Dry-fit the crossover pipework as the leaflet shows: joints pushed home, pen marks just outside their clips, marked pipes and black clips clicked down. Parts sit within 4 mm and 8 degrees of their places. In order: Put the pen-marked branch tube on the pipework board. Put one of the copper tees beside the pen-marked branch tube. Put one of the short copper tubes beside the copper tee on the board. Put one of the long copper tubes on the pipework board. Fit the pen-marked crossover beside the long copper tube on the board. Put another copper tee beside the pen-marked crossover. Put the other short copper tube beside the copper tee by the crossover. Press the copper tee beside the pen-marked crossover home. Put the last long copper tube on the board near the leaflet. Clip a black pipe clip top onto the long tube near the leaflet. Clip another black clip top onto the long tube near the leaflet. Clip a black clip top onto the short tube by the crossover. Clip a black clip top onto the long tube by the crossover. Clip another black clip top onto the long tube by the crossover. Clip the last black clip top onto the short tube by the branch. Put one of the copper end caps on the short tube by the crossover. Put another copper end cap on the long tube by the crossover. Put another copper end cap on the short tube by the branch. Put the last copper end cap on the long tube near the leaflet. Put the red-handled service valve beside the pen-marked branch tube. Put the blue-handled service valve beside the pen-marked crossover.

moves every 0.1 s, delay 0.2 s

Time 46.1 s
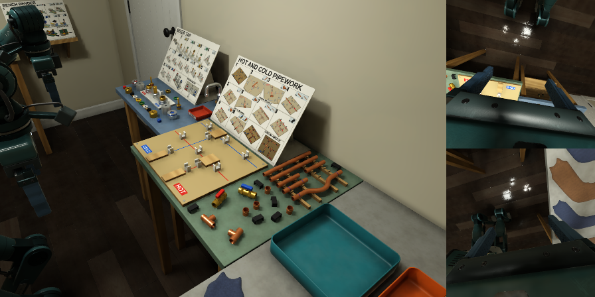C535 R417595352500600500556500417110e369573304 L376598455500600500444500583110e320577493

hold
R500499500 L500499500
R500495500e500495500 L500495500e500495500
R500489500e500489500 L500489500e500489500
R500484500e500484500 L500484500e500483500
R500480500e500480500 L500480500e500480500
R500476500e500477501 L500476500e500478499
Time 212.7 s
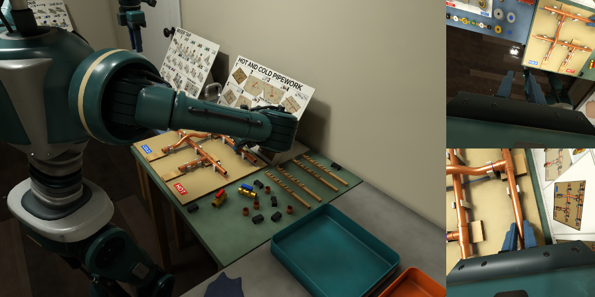C535 R514663483470585543582500557014e529586391 L425582516500600500558500418030e351522507

R498501502
hold
R499500501
hold
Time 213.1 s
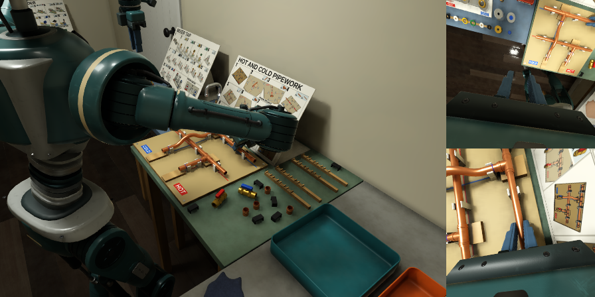C535 R513663484470585543582500557014e529586392 L425582516500600500558500418030e351522507

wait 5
R499500500
R499500501
hold
hold
hold
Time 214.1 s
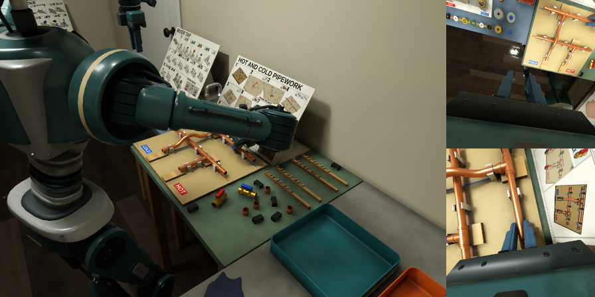C535 R513663485470585543582500557014e529586392 L425582516500600500558500418030e351522507

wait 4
R499500501e500497502
Re500497502
hold
hold
hold
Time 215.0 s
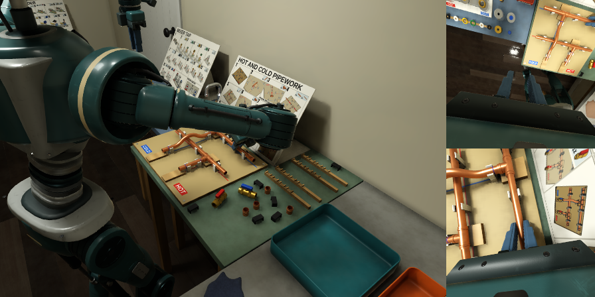C535 R513663485470585543582500557014e529585393 L425582516500600500558500418030e351522507

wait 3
R499500501
hold
R499500501
R499500501
hold
R498500501
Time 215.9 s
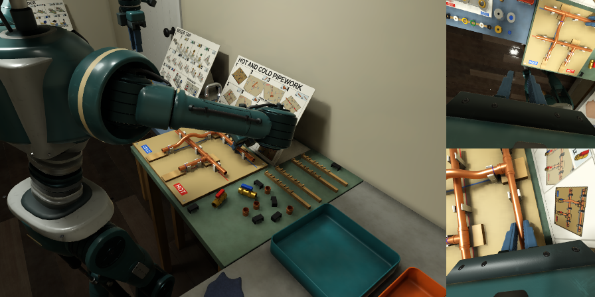C535 R513663485470585543582500557014e529585393 L425582516500600500558500418030e351522507

hold
hold
hold
hold
hold
R498500502
hold
hold
R497500503
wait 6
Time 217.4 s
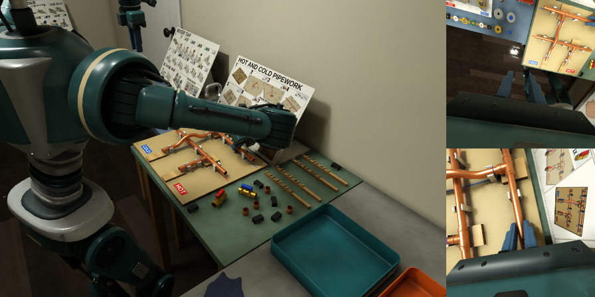C535 R513663485470585543582500557014e529585393 L425581515500600500558500418030e351522507

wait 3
R498500502
R499500501
R499500500
R500500499
R500500498
hold
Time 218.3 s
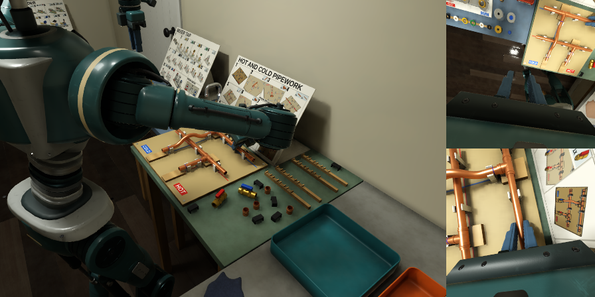C535 R513663485470585543582500557014e529585393 L425582516500600500558500418030e351522507

hold
R500500499
hold
hold
R500500499
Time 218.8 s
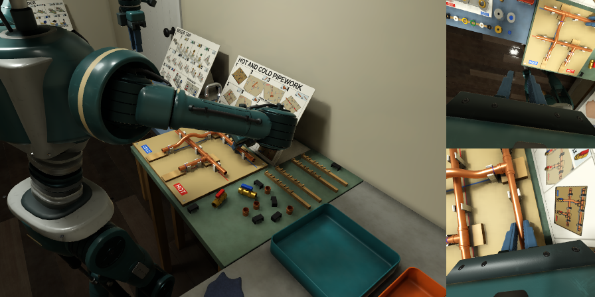C535 R513663485470585543582500557014e529585393 L425582516500600500558500418030e351522507

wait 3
R499500500
R499501501
R498501502
hold
hold
R498501501
hold
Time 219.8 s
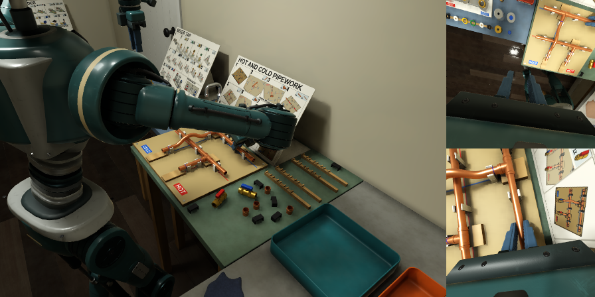C535 R513663485470585543582500557014e529585393 L425582516500600500558500418030e351522507

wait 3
R499501501
R499501500500500501515
R499501500500500501510
hold
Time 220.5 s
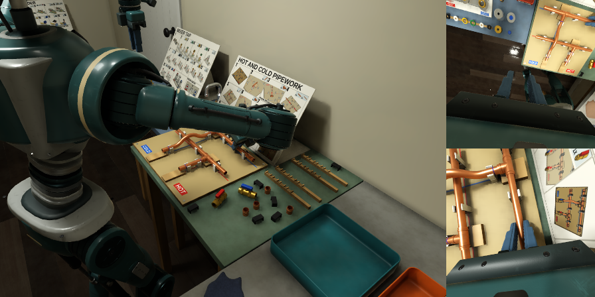C535 R513663485470585543582500557014e529585393 L425582516500600500558500418030e351522507

hold
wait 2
R501498500
R502496499500500500504
R502492498
